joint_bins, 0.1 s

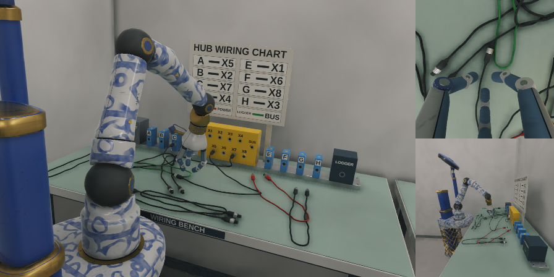R joints -30 22 -32 111 34 51 -4, 494 85 64, 8 25 -97, 95 -31 0, 28, tips 0 -22 147, 19 11 146, -19 11 147. Torso joints 471. Base. Camera -446 -586 545, 80 51 -31, 55 -83 6

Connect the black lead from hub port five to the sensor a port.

129 131 131 126 129 128 123 50 128 128 128 128 128 128 128 128 128 128 128 128 128
